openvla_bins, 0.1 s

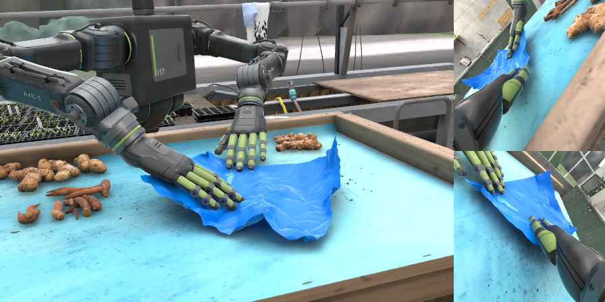R -83 102 668, 9 95 30, 99 -5 -14, 30, tips 55 104 74, 27 143 97, 9 156 99, -18 145 97, -40 123 85. L 34 36 890, 3 99 16, 18 -17 97, 30, tips 55 -104 74, 26 -143 98, 4 -155 100, -18 -144 99, -39 -123 85. Camera 1181, -5 -95 -31

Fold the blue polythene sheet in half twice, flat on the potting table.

126 130 121 128 129 129 76 128 128 128 128 128 128 127 127 129 128 128 128 128 128 128 128 128 128 128 128 128 77 128 128 128 128 128 128 128 128 128 128 128 128 128 128 128
